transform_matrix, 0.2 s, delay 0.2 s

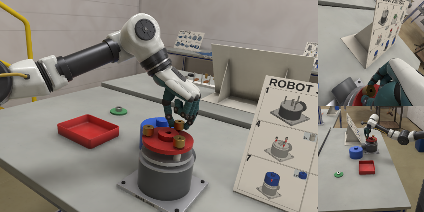R 566 -621 151, 1 1 -100, 44 -90 -1, 9, tips 17 29 124, 15 63 125, 7 44 67, -10 40 59, -21 40 53. Base. Camera 79 -900 387, 77 54 -33, 60 -80 8
matrix: 0.898 0.439 0.006 0.566 0.439 -0.898 0.013 -0.621 0.011 -0.009 -1.000 0.151; gripper: 0.009; thumb: 0.017 0.029 0.124; index: 0.015 0.063 0.125; middle: 0.007 0.044 0.067; ring: -0.010 0.040 0.059; little: -0.021 0.040 0.053
base: 0.000 0.000 0.000

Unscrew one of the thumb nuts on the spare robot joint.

matrix: 0.568 0.823 0.007 0.565 0.823 -0.568 0.014 -0.621 0.016 -0.002 -1.000 0.151; gripper: 0.000; thumb: 0.016 0.039 0.121; index: 0.017 0.054 0.122; middle: 0.007 0.044 0.064; ring: -0.010 0.041 0.056; little: -0.021 0.042 0.051
